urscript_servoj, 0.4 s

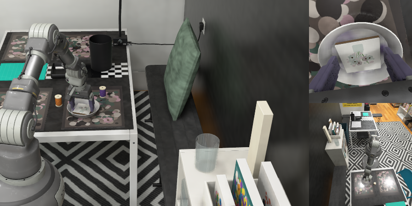R joints -76 56 -6 88 13 24 -10, 216 567 32, 7 20 -98, -95 30 0, 84. Torso joints 89. Camera 347 -1318 1257, 9 84 -54, 100 -9 3
servoj([-1.3306, 0.9776, -0.1124, 1.5439, 0.2185, 0.4184, -0.1762])
rq_move(28)
set_torso([0.089])

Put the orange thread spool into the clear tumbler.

servoj([-1.4636, 0.9258, -0.2079, 1.3925, 0.2258, 0.7540, 0.0623])
rq_move(93)
